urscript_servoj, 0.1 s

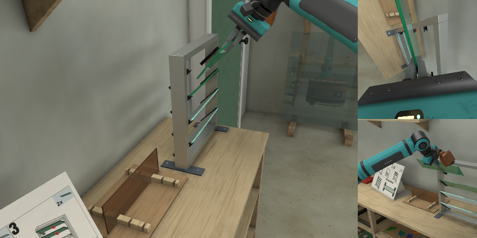R joints 51 -5 75 24 81 52, 502 -405 433, 61 -11 -79, 77 -15 62, 5. Camera 440 485 638, 22 -87 -45, -97 -22 -4
servoj([0.8948, -0.0956, 1.3072, 0.4202, 1.4072, 0.9076])
rq_move(244)

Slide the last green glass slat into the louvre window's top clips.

servoj([0.9756, -0.0363, 1.2371, 0.5014, 1.3834, 0.8383])
rq_move(255)
